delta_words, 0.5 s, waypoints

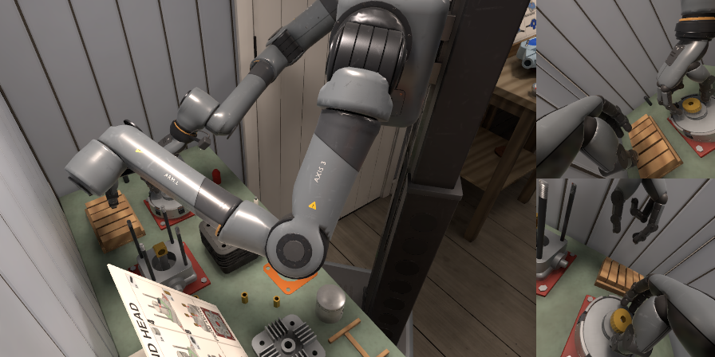R -263 662 735, 0 100 -2, -96 0 -27, 46, tips 17 15 124, 26 78 125, 6 78 125, -13 40 67. L -354 584 613, -9 99 14, 56 17 -81, 30, tips 17 -24 123, 26 -70 125, 6 -70 124, -13 -40 67. Base. Camera 743, -1 66 75, 100 2 0

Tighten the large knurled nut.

R right 1 up 1 ccw 26 open 1t500499500i500500500m500500500r500500500 L right 0 open 1t500500500i500500500m500500500r500500500 B500500500
